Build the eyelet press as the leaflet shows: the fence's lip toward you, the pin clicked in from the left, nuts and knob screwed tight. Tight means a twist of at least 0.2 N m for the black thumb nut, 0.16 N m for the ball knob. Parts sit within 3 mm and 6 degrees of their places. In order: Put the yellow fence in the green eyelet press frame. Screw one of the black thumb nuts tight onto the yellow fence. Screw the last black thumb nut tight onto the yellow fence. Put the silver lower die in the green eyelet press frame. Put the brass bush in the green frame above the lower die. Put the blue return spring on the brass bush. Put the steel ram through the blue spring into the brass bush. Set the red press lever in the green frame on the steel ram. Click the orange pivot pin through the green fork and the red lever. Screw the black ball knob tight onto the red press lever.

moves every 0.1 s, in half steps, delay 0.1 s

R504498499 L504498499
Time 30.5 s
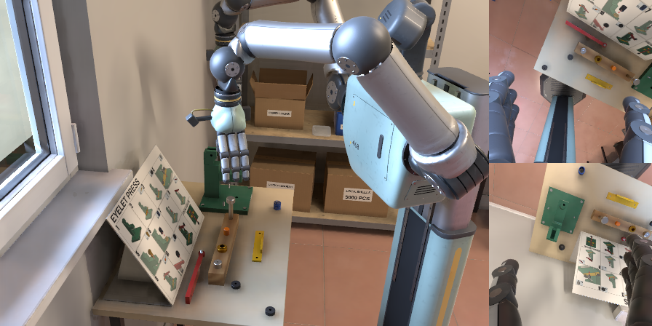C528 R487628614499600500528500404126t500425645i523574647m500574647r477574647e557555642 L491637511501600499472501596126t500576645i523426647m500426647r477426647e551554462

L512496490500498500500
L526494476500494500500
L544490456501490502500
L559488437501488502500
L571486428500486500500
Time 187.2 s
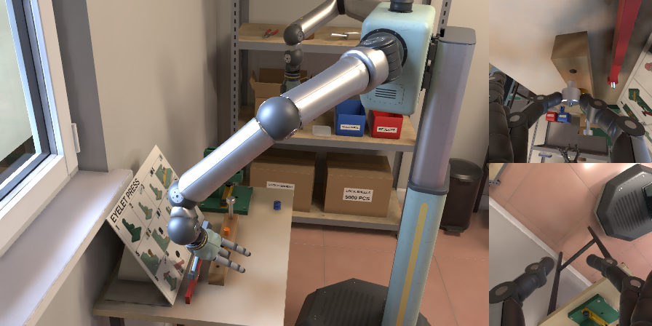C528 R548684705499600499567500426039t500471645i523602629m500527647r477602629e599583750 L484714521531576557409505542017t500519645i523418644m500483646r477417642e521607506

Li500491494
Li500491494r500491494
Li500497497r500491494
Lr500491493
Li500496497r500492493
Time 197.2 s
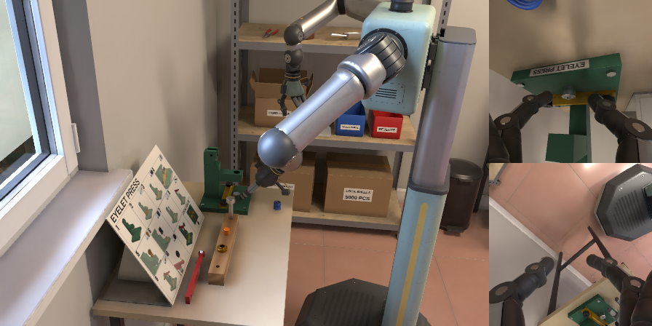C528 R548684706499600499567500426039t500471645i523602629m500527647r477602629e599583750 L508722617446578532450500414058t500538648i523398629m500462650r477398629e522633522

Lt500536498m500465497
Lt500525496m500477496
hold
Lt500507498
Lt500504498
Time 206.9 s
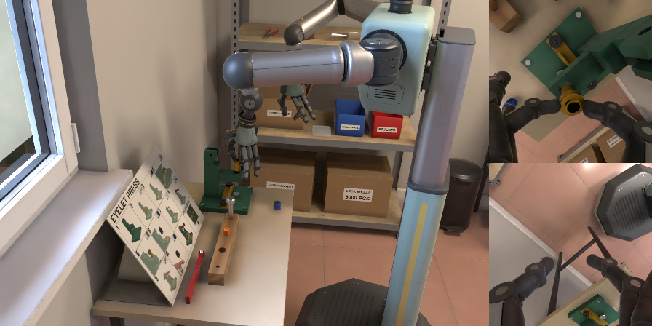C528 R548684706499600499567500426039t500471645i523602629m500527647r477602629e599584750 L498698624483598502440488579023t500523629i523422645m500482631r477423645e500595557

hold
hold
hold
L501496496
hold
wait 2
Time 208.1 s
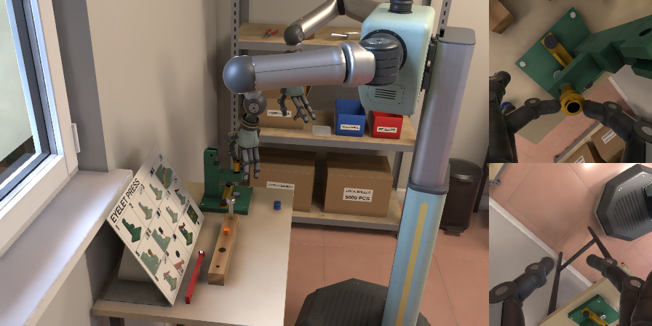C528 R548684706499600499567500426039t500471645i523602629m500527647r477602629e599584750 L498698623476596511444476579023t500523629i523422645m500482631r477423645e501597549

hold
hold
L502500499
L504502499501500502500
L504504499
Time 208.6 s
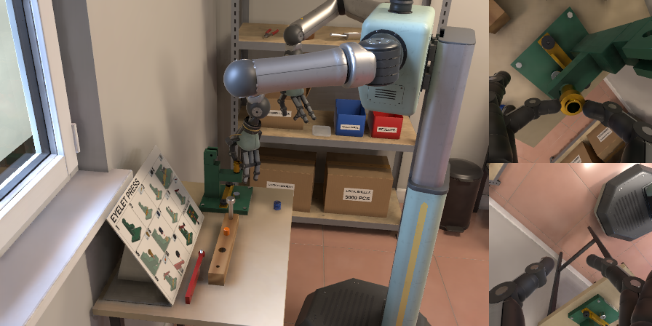C528 R548684706499600499567500426039t500471645i523602629m500527647r477602629e599584750 L498699623474596513444474578023t500523629i523422645m500482631r477423645e501598548

hold
L504502499
L506502498
L506502498499500498500
L501504498501500496500
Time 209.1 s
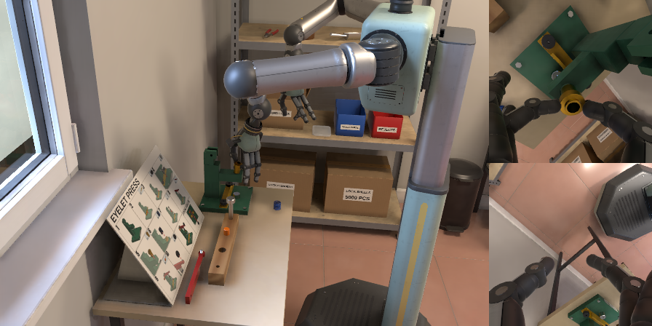C528 R548684706499600499567500426039t500471645i523602629m500527647r477602629e599584750 L499700623473595514444473578023t500523629i523422645m500482631r477423645e501598549

L498504499499500490500
L498502499499500488500
L500500500500500492500
hold
hold
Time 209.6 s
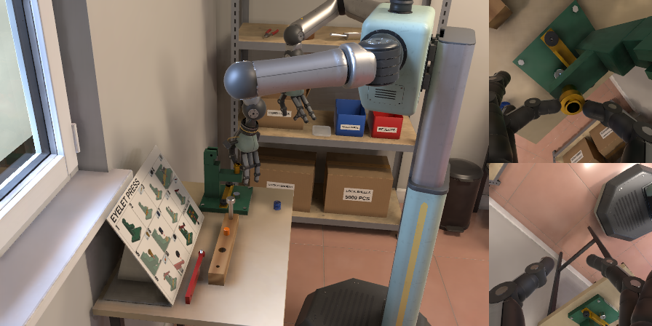C528 R548684706499600499567500426039t500471645i523602629m500527647r477602629e599584750 L499701623481597513442478579023t500523629i523422645m500482631r477423645e501598548

L498508499501500487500
L495516497501502475500
L495520497502502479500
L499518498503500489500
L501508498
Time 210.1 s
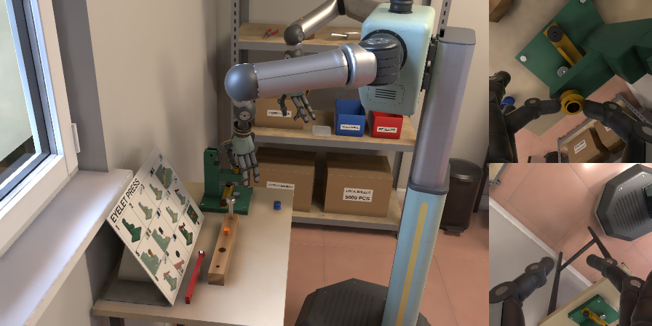C528 R548684706499600499567500426039t500471645i523602629m500527647r477602629e599584750 L498705623494599514440486579023t500523629i523422645m500482631r477423645e502601546

hold
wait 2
L502500499t500494497m500509496
Lt500498499m500503499
Lt500501500m500500501
Lm500499500
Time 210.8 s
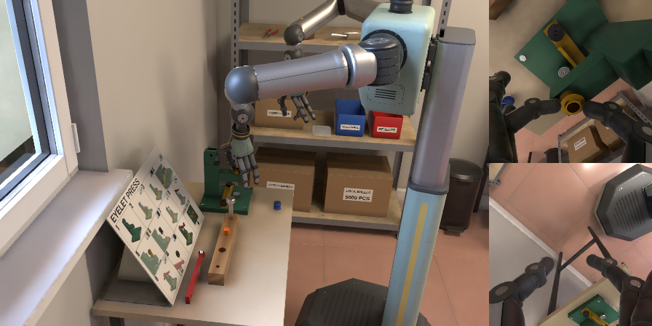C528 R548684706499600499567500426039t500471645i523602629m500527647r477602629e599584750 L498705623495599514440485579025t500524629i523422645m500481631r477423645e502601546

Lt500502500m500499500
Lm500498499
Lt500504500i500497499m500496499r500497499
Lt500507500i500490495m500492500r500490495
Lt500509501i500486492m500490500r500486493
Lt500505500i500486492r500486492
Li500487491r500487492
Li500490493r500489492
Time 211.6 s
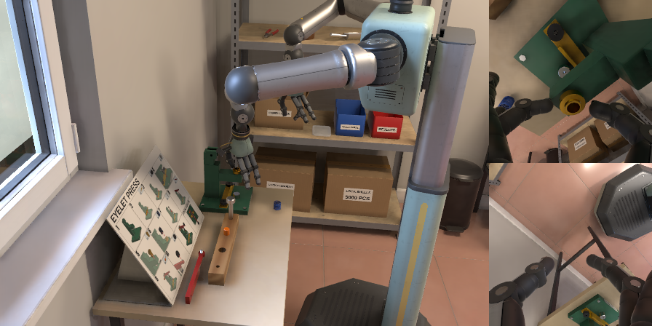C528 R548684706499600499567500426039t500471645i523602629m500527647r477602629e599584750 L498705623495599514440485579042t500531629i523408637m500471630r477409638e502601546

Li500491493r500491493
Lr500494495
hold
hold
L501476498t500499500
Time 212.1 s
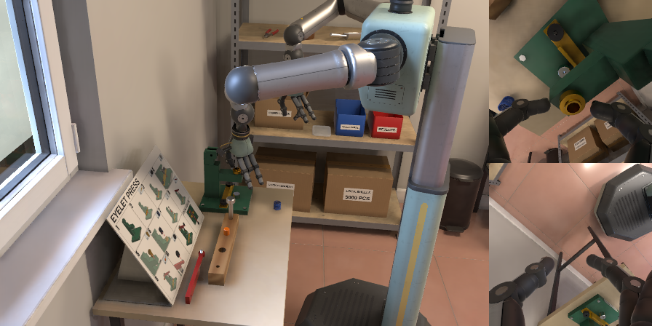C528 R548684706499600499567500426039t500471645i523602629m500527647r477602629e599584750 L498705623495599514440485579043t500531629i523398629m500470630r477398630e502601546

L508456498500502500500t500496500i500501501m500504499r500501501
L538456495496506499500t500498500i500500499m500501500r500500499e497474503
L570472490491510498500i500500499m500502500r500500499e496480514
L590502487489514497500t500496499i500502501m500505499r500502502e496502522
L593532482489516497500t500499500i500499499m500501500r500499499e499524532
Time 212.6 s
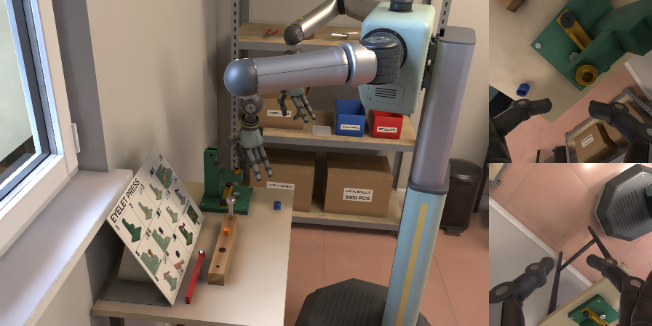C528 R548684706499600499567500426039t500471645i523602629m500527647r477602629e599583750 L511698621497599510446490583038t500529629i523399630m500473630r477398629e501597548

L582562475489516497500t500497499i500500501m500504499r500501501e501538533
L565580473489516497500t500501501i500499500m500499501r500500499
L560588470488516495500i500499500
L554584472489514497500m500498501r500498498
L543566477493512498500t500501500
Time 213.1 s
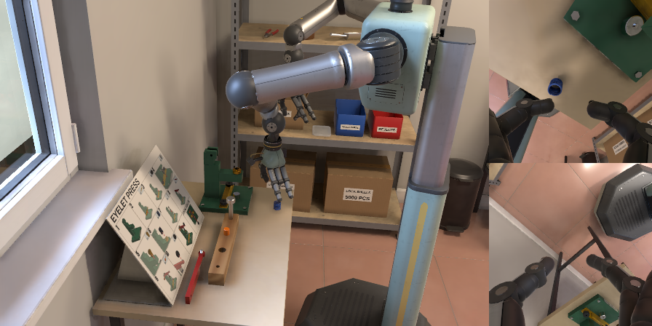C528 R548684706499600499567500426039t500471645i523602629m500527647r477602629e599583750 L529719614501600499459501591036t500528629i523398630m500474630r477402633e503610556

L529544485496508499500
L516524489498504499500r500498498
hold
hold
Lr500496496
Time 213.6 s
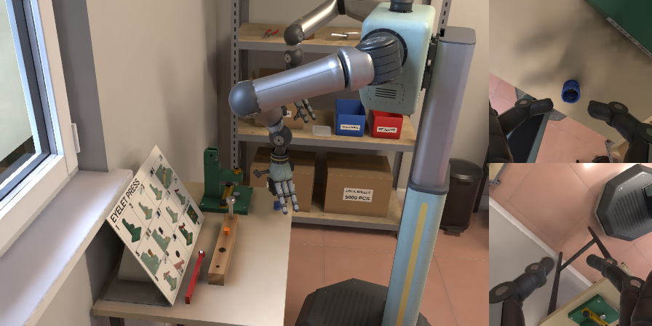C528 R548684706499600499567500426039t500471645i523602629m500527647r477602629e599583750 L533725612502600497462504593037t500528629i523399630m500473631r477405636e504614558

L502500499
L502514499
L501530498
L501538498
L501534498
L501520498
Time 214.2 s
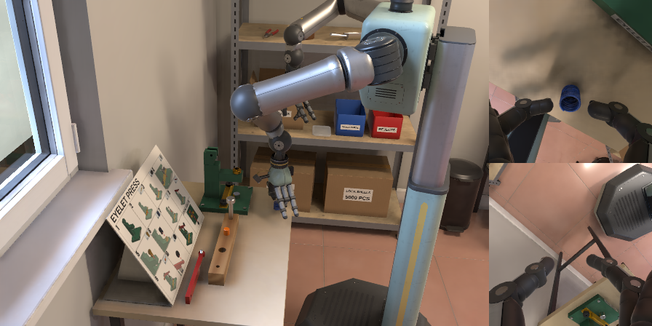C528 R548684706499600499567500426039t500471645i523602629m500527647r477602629e599583750 L533732612502600497462504593037t500528629i523399630m500473631r477405636e506619558

L501506498
hold
hold
Lt500498500m500502500r500492494
Lt500495500m500505500
hold
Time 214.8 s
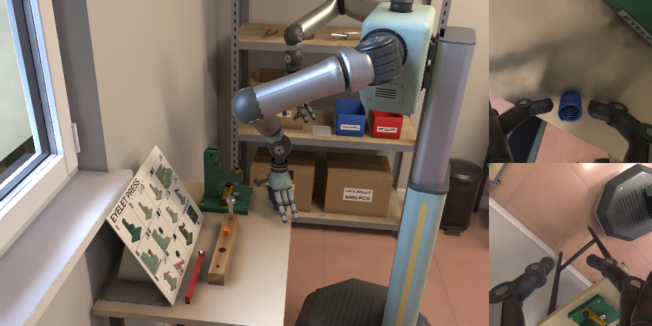C528 R548684706499600499567500426039t500471645i523602629m500527647r477602629e599583750 L533734612502600497462504593036t500528629i523399630m500474630r477403634e506620558

Lt500496500m500505500
Lt500497500m500505500
Lm500505500
Lt500497500m500505500
Lt500497500m500505500
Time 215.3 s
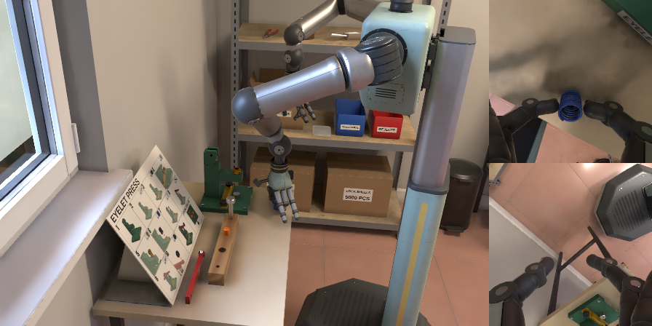C528 R548684706499600499567500426039t500471645i523602629m500527647r477602629e599583750 L533734612502600497462504593024t500523629i523399630m500481631r477399630e506620558

Lt500499500m500501500
Lt500499499i500499499m500503498r500499499
Lt500497497i500502502m500507496r500502502
Lt500495497i500506505m500510495r500506505
Li500508506r500508506
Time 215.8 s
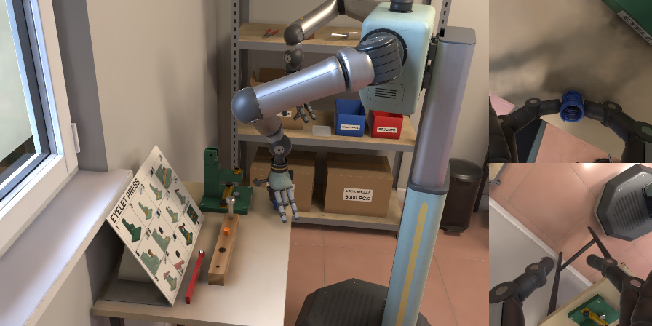C528 R548684706499600499567500426039t500471645i523602629m500527647r477602629e599583750 L533734612502600497462504593020t500522628i523401632m500484630r477401632e506620558

L502496499t500493498i500508506m500510496r500508506
L502484499i500506505r500506505
L502470499i500507504r500507504
L501466498i500506504r500506504
L501468498t500494497i500503502r500503502
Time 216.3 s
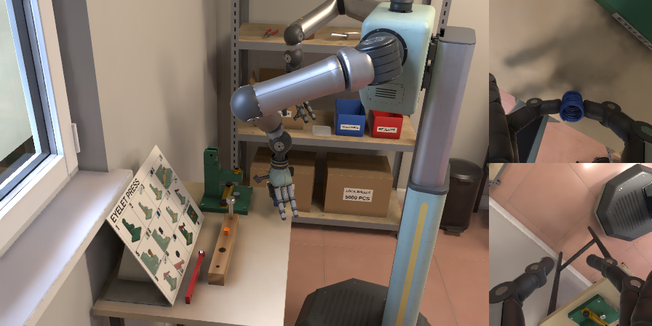C528 R548684706499600499567500426039t500471645i523602629m500527647r477602629e599583750 L533729612502600497462504593019t500521629i523414642m500484630r477414642e505617558

L500480500
hold
hold
hold
L494482502499500502500
L483462507e491470511
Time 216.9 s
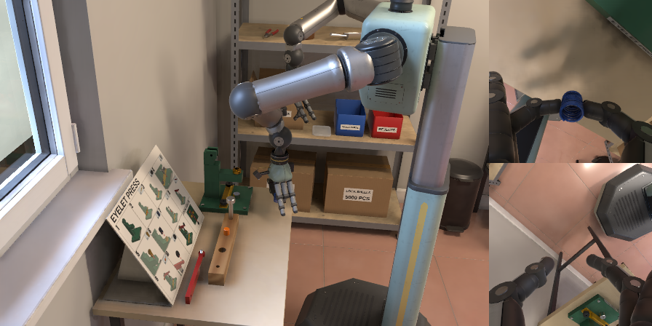C528 R548684706499600499567500426039t500471645i523602629m500527647r477602629e599583750 L533726612502600496462504592019t500521629i523414642m500484630r477414642e504615558

L471442515499500502500
L464426519497500503500
L458418522497500505500
L458416522497502505500e489430520
L454416521497502505500e492416529
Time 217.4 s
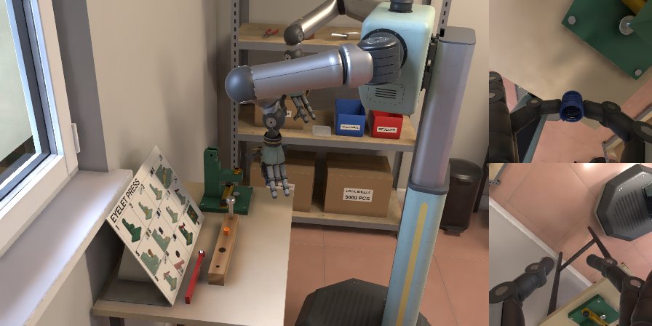C528 R548684706499600499567500426039t500471645i523602629m500527647r477602629e599583750 L523708617498600495462504593019t500521629i523414642m500484630r477414642e501599561

L447424519495500505500e495430520
L431444520495500505500e499452511
L418466517497500505500e498468509
L422492510497500503500
L435504506497500503500
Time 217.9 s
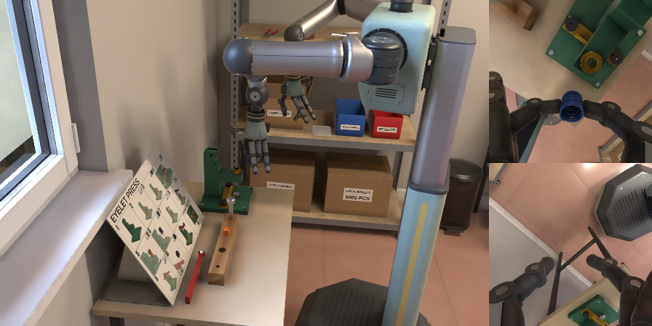C528 R548684706499600499567500426039t500471645i523602629m500527647r477602629e599583750 L505693623493599492463505593019t500521629i523414642m500484630r477414642e500587565

L465518502
L489522499
L501514498
hold
L501500498501500502500
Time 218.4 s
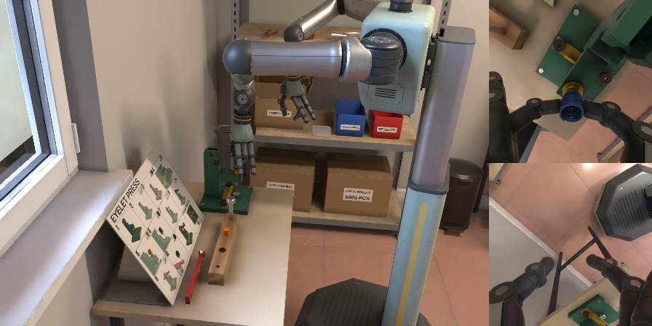C528 R548684706499600499567500426039t500471645i523602629m500527647r477602629e599583750 L498697623492599490463506593019t500521629i523414642m500484630r477414642e500589567

hold
hold
L501506498
L499514496
L499512496
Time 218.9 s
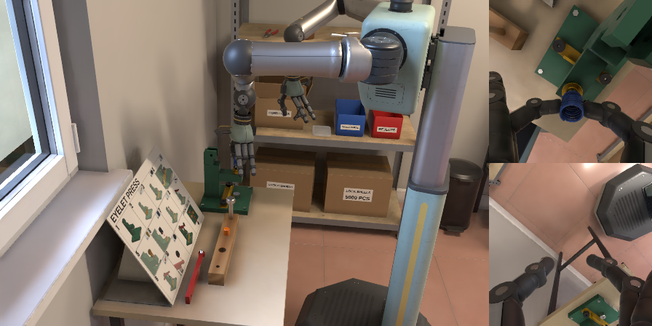C528 R548684706499600499567500426039t500471645i523602629m500527647r477602629e599583750 L498699623492599490463506593019t500521629i523414642m500484630r477414642e500590567

hold
hold
hold
L504500499
L504504499
hold
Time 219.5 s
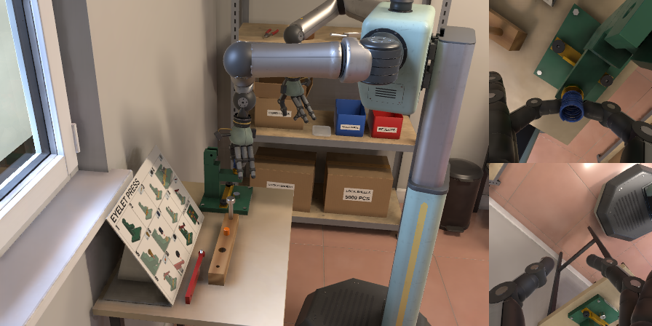C528 R548684706499600499567500426039t500471645i523602629m500527647r477602629e599583750 L498700623492599490463506593019t500521629i523414642m500484630r477414642e500591567

L502502499
L502502499
L501504498
L501504498
L501504498
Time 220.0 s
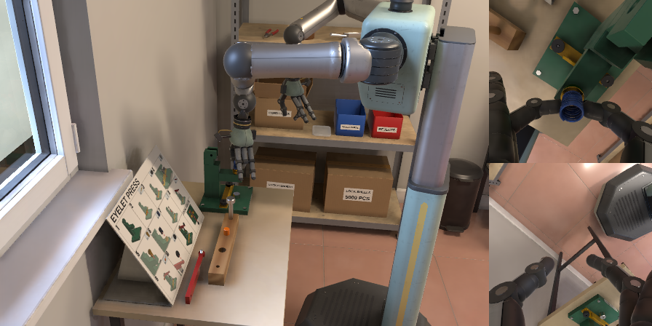C528 R548684706499600499567500426039t500471645i523602629m500527647r477602629e599583750 L498701623492599490463506593019t500521629i523414642m500484630r477414642e500592567

hold
hold
hold
Lt500497499i500499499m500506498r500499499
Lt500500499i500499500m500501500r500499500
Lt500501500m500499500
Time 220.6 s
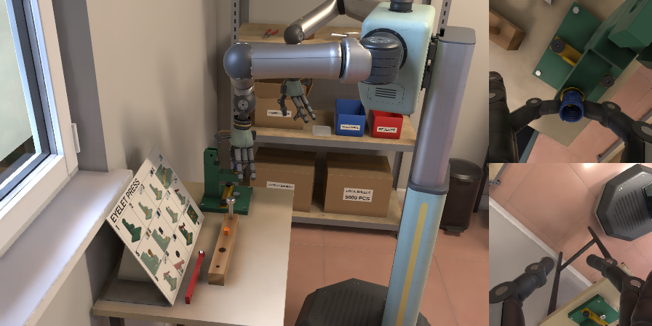C528 R548684706499600499567500426039t500471645i523602629m500527647r477602629e599583750 L498702623492599490463506593020t500521628i523415643m500483631r477415643e500592567

Lt500501500i500499499r500499499
Lt500501500m500499499
Lt500501500m500499500
Lt500506501i500497499m500494500r500497499
Lt500510501i500491494m500490500r500491494
Lt500508501i500489492m500492500r500489492
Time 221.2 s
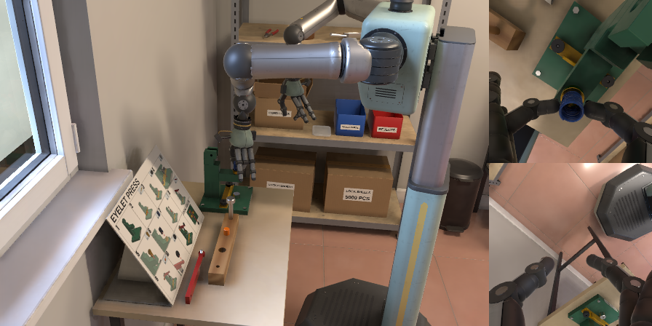C528 R548684706499600499567500426039t500471645i523602629m500527647r477602629e599583750 L498702623492599490463506593030t500526629i523410640m500478631r477410640e500592567

Lt500503500i500490492r500490492
Li500493495r500493495
Lr500495496
Lt500499500i500496497r500496497
Li500495495r500495495
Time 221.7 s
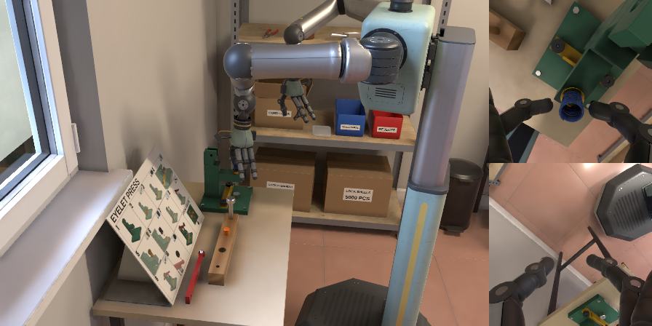C528 R548684706499600499567500426039t500471645i523602629m500527647r477602629e599583750 L498702623492599490463506593038t500529629i523402633m500473631r477401633e500592567

Li500495496r500495496
hold
Li500497497r500497497
Li500497497r500497497
Li500497497r500497497
L501488498t500501500i500497498m500498500r500497498
L501470498
L499454484502494499500i500497497m500499500r500497497
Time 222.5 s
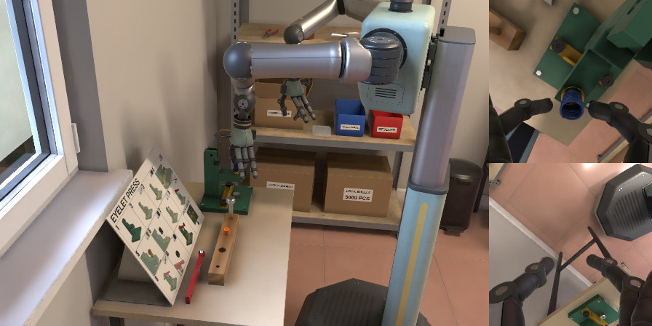C528 R548684706499600499567500426039t500471645i523602629m500527647r477602629e599583750 L498699623492599490463506593039t500529629i523399631m500472631r477399631e500590567

L498446457504486499500
L494450429505478496500i500499499r500499499
L492464407505470495500
L491488396505466495500
L489514397507464494500e522508394
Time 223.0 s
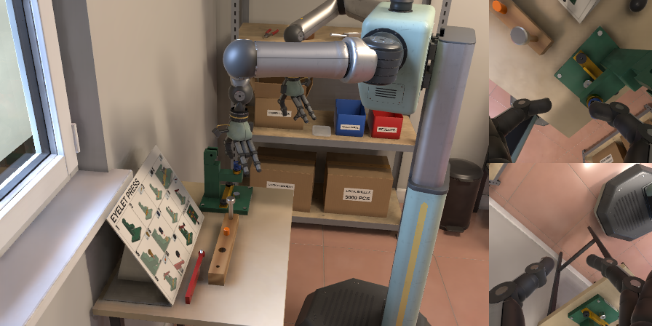C528 R548684706499600499567500426039t500471645i523602629m500527647r477602629e599583750 L496689604496600493443503582040t500530629i523397629m500472631r477397629e502585543

L490536405507466494500e525516412
L491552411505466495500
L494550427503472495500
L497538445501480498500
L499522467502488499500
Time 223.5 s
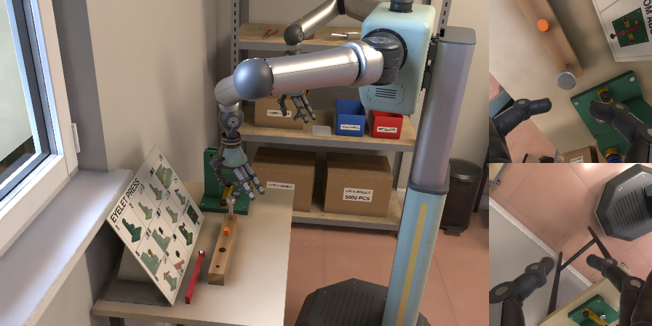C528 R548684705499600499567500426039t500471645i523602629m500527647r477602629e599583750 L493701582503600497422504563040t500530629i523397629m500472631r477397629e508591523

L501508487
hold
hold
hold
L502510499
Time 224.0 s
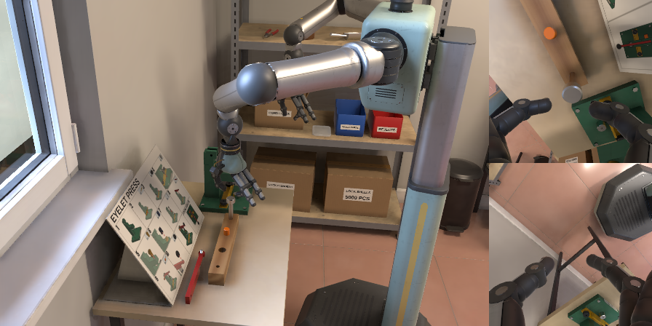C528 R548684706499600499567500426039t500471645i523602629m500527647r477602629e599583750 L493702581503600498421503561040t500530629i523397629m500472631r477397629e509592521

L502520501
L502526501
L501526502
L502526499
L502520499
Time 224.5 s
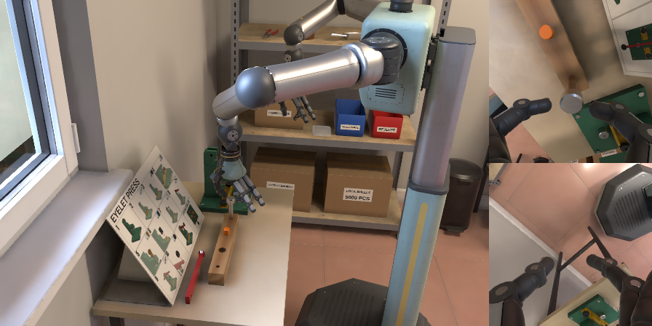C528 R548684706499600499567500426039t500471645i523602629m500527647r477602629e599583750 L493709581503600498421504561040t500530629i523397629m500472631r477397629e508595523

L502512499
hold
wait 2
Lt500496500m500504500
Lt500495500m500505500
Lm500505500
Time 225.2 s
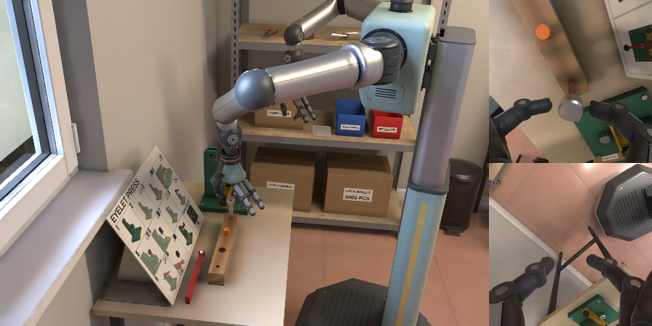C528 R548684706499600499567500426039t500471645i523602629m500527647r477602629e599583750 L493710581503600498421503561036t500528629i523397629m500474631r477397629e508596524

Lt500496500m500505500
Lm500505500
Lt500498500m500505500
Lt500497500m500505500
Lt500497500m500505500
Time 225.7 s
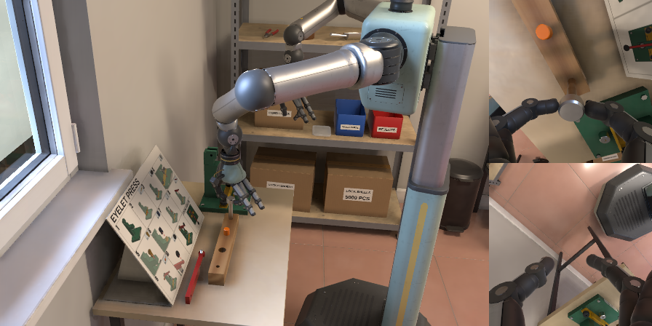C528 R548684706499600499567500426039t500471645i523602629m500527647r477602629e599583750 L493710581503600498421503561025t500524629i523397629m500481631r477397629e508596524

Lt500500499m500502499
Lt500497498i500504503m500508496r500504504
Lt500493496i500506505m500513493r500506505
Lt500491496i500506505m500514492r500506505
Lt500489496i500506505m500515493r500506505
Li500506505r500506505
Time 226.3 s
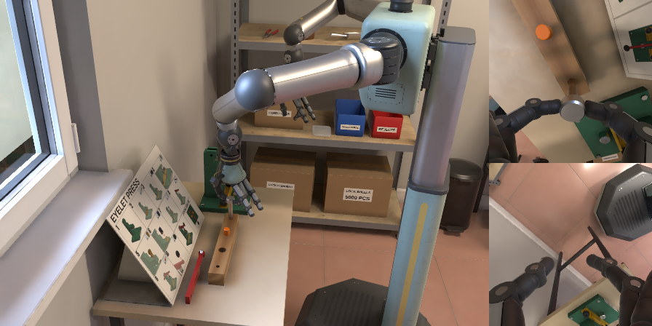C528 R548684706499600499567500426039t500471645i523602629m500527647r477602629e599583750 L493711581503600498421503561022t500523628i523403634m500483630r477403634e508596524

Li500507505r500507505
Li500507504r500507505
Li500507504m500515492
L502490499i500507504r500505503
L502476499i500507504
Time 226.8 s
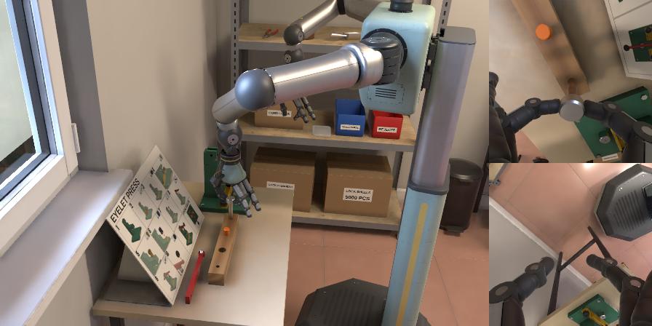C528 R548684706499600499567500426039t500471645i523602629m500527647r477602629e599583750 L493710581503600498421503561021t500522629i523413640m500483630r477411640e508596524

L502462501i500507504
L504454501i500506503r500503501
L502454499
L502460499i500503501r500503502
L502472499r500505502
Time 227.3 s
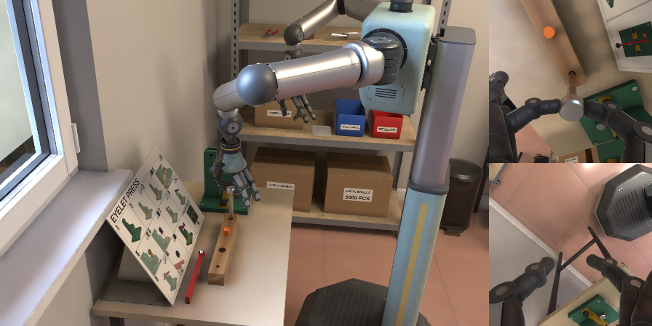C528 R548684706499600499567500426039t500471645i523602629m500527647r477602629e599583750 L493699581502600498421503561021t500522629i523421645m500483630r477416642e509591521

L502486499e494486508
Lr500502501e494492510
Lr500502501
hold
L505490509500504500500
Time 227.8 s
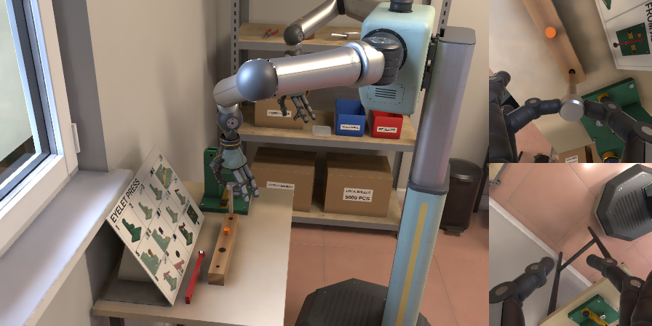C528 R548684706499600499567500426039t500471645i523602629m500527647r477602629e599583750 L493698581503600498421503561021t500522629i523422645m500483630r477421645e509589521

L505476526500510500500
L506458550500518500500
L508442573500524500500
L511432584500528500500
L513430588502530499500e480446574
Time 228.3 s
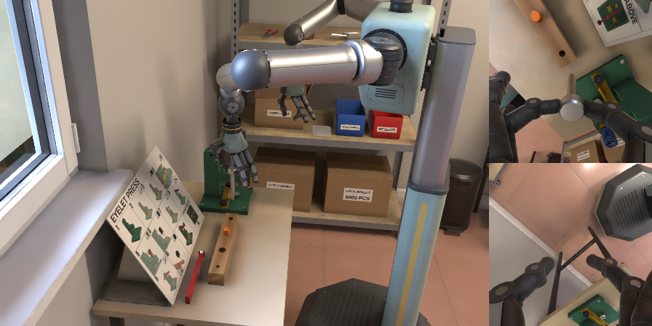C528 R548684706499600499567500426039t500471645i523602629m500527647r477602629e599583750 L495686596502600498434503575021t500522629i523422645m500483630r477422645e505584532

L513430588502532499500e484438582
L511428588502532499500e490436582
L511434582502530499500e498438580
L509440576502528499500e502452572
L508462558502520499500e501476554
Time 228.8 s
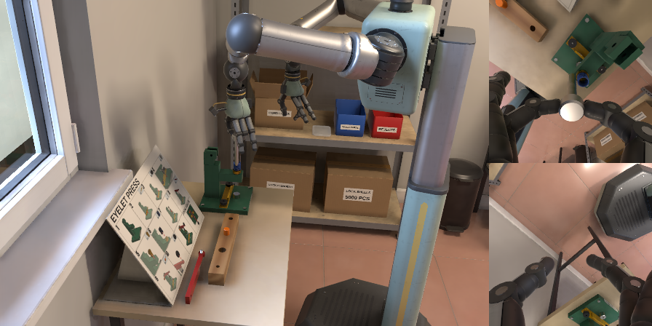C528 R548685706499600499567500426039t500471645i523602629m500527647r477602629e599584750 L497668620502600498458502591021t500522629i523422645m500483630r477422645e503567553

L506498527502510499500
L501518504
L501512496
hold
hold
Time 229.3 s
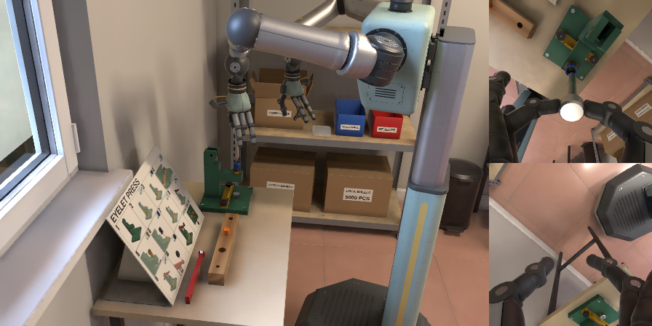C528 R548684706499600499567500426039t500471645i523602629m500527647r477602629e599583750 L497669623502600499462502593021t500522629i523422645m500483630r477422645e503568556

hold
L501514498501500502500
L500530494
L500538494
L501534496501500502500
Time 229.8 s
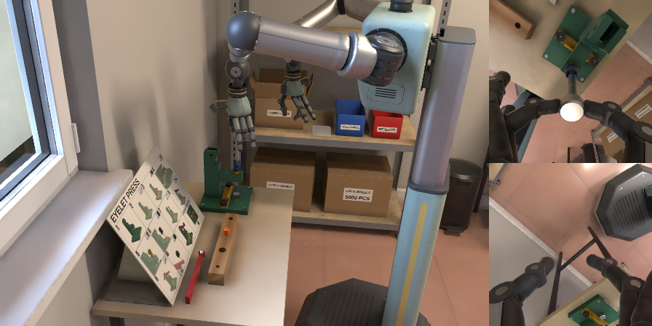C528 R548684706499600499567500426039t500471645i523602629m500527647r477602629e599583750 L497675623502600499462502593021t500522629i523422645m500483630r477422645e502571557

L502518499
hold
hold
L501498498
hold
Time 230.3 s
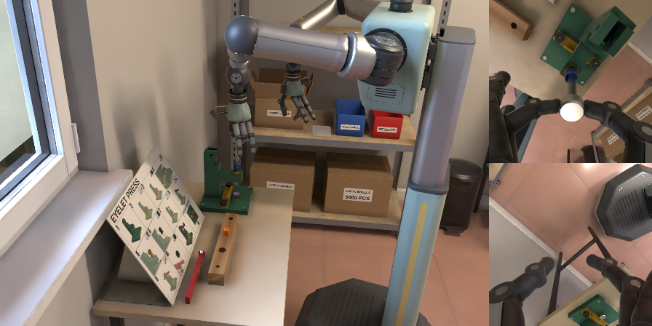C528 R548684706499600499567500426039t500471645i523602629m500527647r477602629e599583750 L497678623501600499462501593021t500522629i523422645m500483630r477422645e501573557

hold
hold
L501498498
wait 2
L503498497
L503500497499500498500
L501500498
L501500498
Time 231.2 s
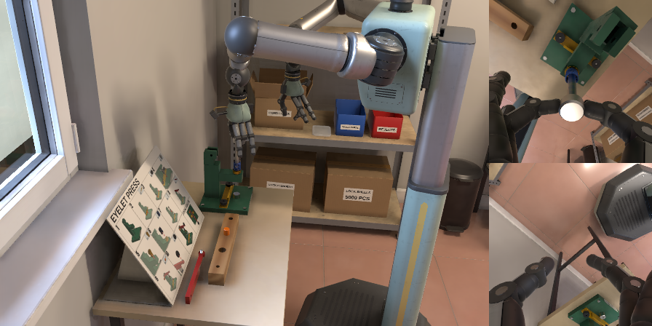C528 R548684706499600499567500426039t500471645i523602629m500527647r477602629e599583750 L497678623502600499462502593021t500522629i523422645m500483630r477422645e501573557

L501502498
L501504498
L504506499
L504510499
L501510498
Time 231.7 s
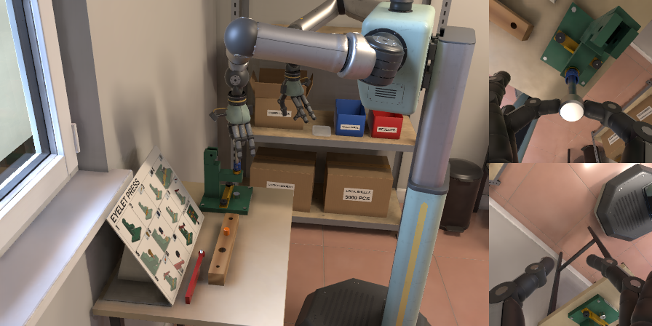C528 R548684706499600499567500426039t500471645i523602629m500527647r477602629e599583750 L498680623502600499462502593021t500522629i523422645m500483630r477422645e501575558

L501510498
hold
L502500499
hold
hold
